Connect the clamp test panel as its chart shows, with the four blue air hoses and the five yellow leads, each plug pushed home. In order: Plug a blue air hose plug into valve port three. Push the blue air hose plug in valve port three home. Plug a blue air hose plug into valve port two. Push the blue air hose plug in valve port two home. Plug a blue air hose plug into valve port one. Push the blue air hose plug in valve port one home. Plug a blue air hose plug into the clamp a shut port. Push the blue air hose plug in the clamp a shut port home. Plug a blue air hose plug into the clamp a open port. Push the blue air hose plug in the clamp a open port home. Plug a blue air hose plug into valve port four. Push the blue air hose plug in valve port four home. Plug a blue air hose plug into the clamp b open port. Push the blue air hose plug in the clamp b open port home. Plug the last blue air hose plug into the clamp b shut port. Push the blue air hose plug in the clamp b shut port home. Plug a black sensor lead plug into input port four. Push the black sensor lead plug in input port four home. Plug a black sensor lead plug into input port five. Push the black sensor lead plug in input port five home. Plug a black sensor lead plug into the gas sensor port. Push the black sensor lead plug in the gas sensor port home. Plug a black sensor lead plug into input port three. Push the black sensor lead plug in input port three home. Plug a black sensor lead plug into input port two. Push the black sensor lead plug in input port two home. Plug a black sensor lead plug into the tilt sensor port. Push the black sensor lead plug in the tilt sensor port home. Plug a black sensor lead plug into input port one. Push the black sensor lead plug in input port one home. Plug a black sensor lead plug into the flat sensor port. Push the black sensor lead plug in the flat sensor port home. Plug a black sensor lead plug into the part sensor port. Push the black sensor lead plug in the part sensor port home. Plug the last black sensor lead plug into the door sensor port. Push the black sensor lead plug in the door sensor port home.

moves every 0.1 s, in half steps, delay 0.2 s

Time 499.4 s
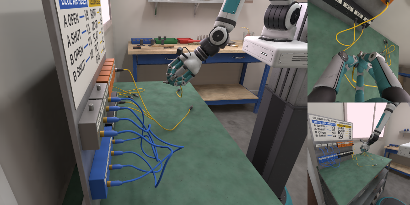C527 R523581447430571507529519594004t500492641i508497640m505507639r496513643l489491642e606445468

R511538413498492494500
R492538415498492494500
R474536419498492494500
R456534428496494495500
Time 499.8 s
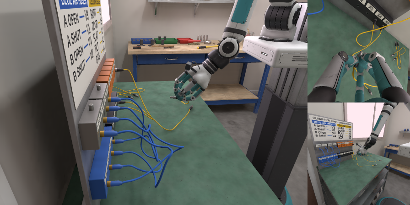C527 R529590428433574502524519595004t500492641i508497640m505507639r496513643l489491642e605452457

R442528439498494497500
R429522451
R419516464499498498500
R411512481
